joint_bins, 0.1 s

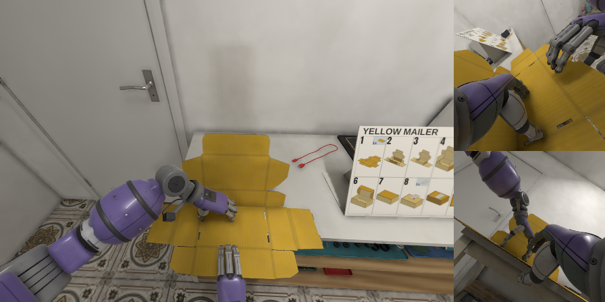R joints 19 22 -73 96 75 70 -69, 323 24 773, 86 13 -50, 49 7 87, 56, tips 15 11 125, 21 82 125, 4 82 125, -12 83 122. L joints 54 33 -44 100 66 -68 -46, 442 61 776, 6 1 -100, -9 100 0, 79, tips 15 0 124, 20 -97 125, 4 -92 124, -13 -93 122. Torso joints 425. Base. Camera 170 6 1314, 75 6 -66, 8 -100 0

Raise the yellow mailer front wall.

126 137 131 140 136 126 124 150 128 128 128 128 128 128 128 128 128 128 128 128 128 128 128 128 128 128 128 171 128 128 128 128 129 128 127 128 129 128 128 128 128 128 128 128
